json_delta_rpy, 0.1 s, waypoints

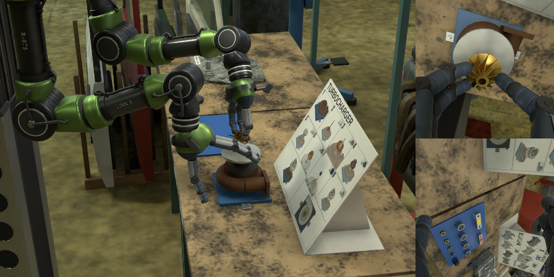R 483 -294 221, 65 -9 -76, 76 15 63, 126, tips 0 -75 146, 12 74 147, -12 74 147. L 518 -2 179, -1 0 -100, 32 -95 0, 27, tips 0 21 145, 12 -23 146, -12 -23 146. Base. Camera 491 -1603 1028, -3 88 -48, 100 3 -2

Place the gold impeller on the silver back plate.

{"right": {"position": {"x": 0.1, "y": 0.6, "z": 0.1}, "rotation": {"roll": 0.1, "pitch": 0.1, "yaw": -0.2}, "index": {"index_x": 0.0, "index_y": -0.1, "index_z": 0.0}, "middle": {"middle_x": 0.0, "middle_y": -0.1, "middle_z": 0.0}}, "left": {"position": {"x": -1.1, "y": -0.4, "z": -7.7}, "rotation": {"roll": -0.1, "pitch": -0.5, "yaw": -0.1}, "grip": 0.10, "thumb": {"thumb_x": 0.0, "thumb_y": -10.1, "thumb_z": -3.1}, "index": {"index_x": 0.0, "index_y": 7.5, "index_z": -2.0}, "middle": {"middle_x": 0.0, "middle_y": 9.2, "middle_z": -2.8}}, "base": {"forward": 0.1, "left": 0.2, "turn_left": 0.0}}
